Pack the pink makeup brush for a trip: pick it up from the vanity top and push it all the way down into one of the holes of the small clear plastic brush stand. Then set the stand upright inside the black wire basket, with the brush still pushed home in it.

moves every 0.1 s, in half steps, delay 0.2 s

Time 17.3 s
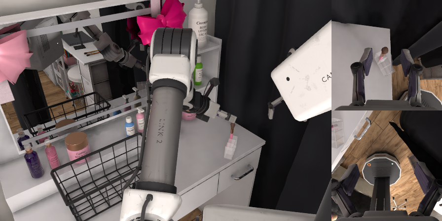C532 R600636451500600500599500484096e600555376 L552643466571561534556480420052e504553394

L499500492480480530500
L499504492480480530500
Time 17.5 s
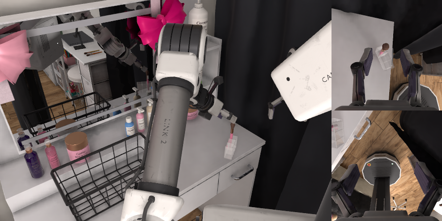C532 R600636451500600500599500484096e600555376 L552643466562571534564480425052e508550391

L498506490478480531500
L498516490480480530500
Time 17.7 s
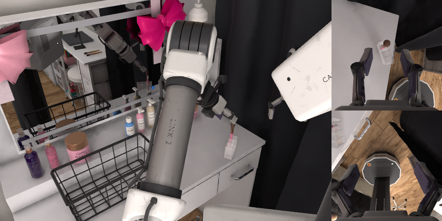C532 R600636451500600500599500484096e600555376 L552644465552579533570482431052e512548389

L496526491480480530500
L496540491478480531500
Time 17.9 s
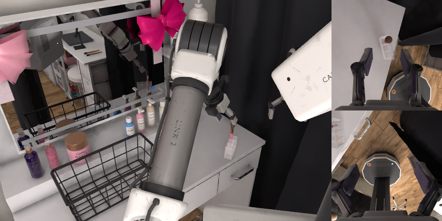C532 R600636451500600500599500484096e600555376 L551645464538588529578486439052e519549387

L498552490478480531500
L509564485481480527500
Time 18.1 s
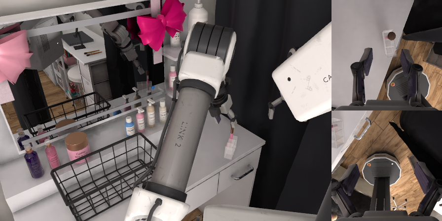C532 R600636451500600500599500484096e600555376 L551649464527593525583490445052e523551387

L519568483484482524500
L528554484490490517500
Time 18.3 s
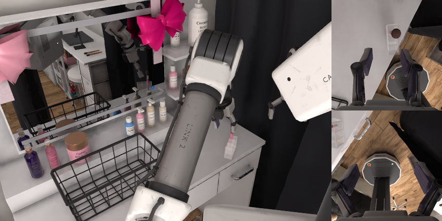C532 R600636451500600500599500484096e600555376 L551654463519596521586494450052e525554388

L529536486495496509500
L518516490
